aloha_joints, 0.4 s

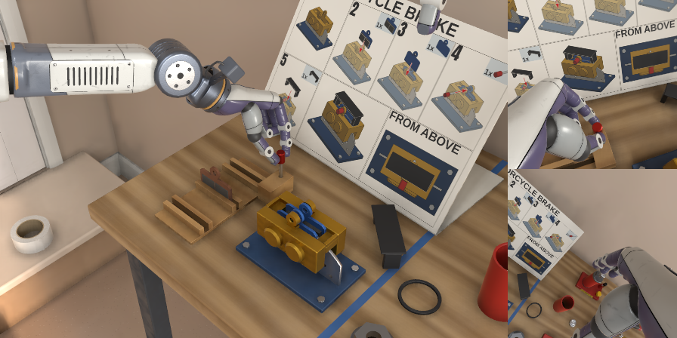R joints 107 21 -72 81 -110 97 -125, 622 -66 1319, 0 0 -100, 100 0 0, 96, tips 15 -12 123, 21 106 124, 4 106 125, -13 107 122, -28 104 102. L joints 69 43 -83 69 88 -32 30, 707 217 942, 0 -50 -87, -100 0 0, 3, tips 15 -34 124, 16 -58 126, 7 -44 67, -10 -41 59, -21 -40 54. Torso joints 770. Camera 131 -275 1554, 55 52 -65, 68 -74 -2
[1.197, 0.759, -1.447, 1.204, 1.543, -0.551, 0.517, 0.03, 0.015, -0.034, 0.124, 0.016, -0.058, 0.126, 0.007, -0.044, 0.067, -0.010, -0.041, 0.059, -0.021, -0.040, 0.054, 1.871, 0.374, -1.262, 1.406, -1.919, 1.685, -2.179, 1.00, 0.015, -0.012, 0.123, 0.021, 0.106, 0.124, 0.004, 0.106, 0.125, -0.013, 0.107, 0.122, -0.028, 0.104, 0.102, 0.770]

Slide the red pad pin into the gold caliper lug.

[1.230, 0.783, -1.439, 1.246, 1.528, -0.591, 0.553, 0.00, 0.016, -0.039, 0.123, 0.017, -0.052, 0.124, 0.006, -0.044, 0.066, -0.010, -0.041, 0.059, -0.020, -0.040, 0.053, 1.871, 0.374, -1.262, 1.406, -1.919, 1.685, -2.179, 1.00, 0.015, -0.012, 0.123, 0.021, 0.106, 0.124, 0.004, 0.106, 0.125, -0.013, 0.107, 0.122, -0.028, 0.104, 0.102, 0.770]
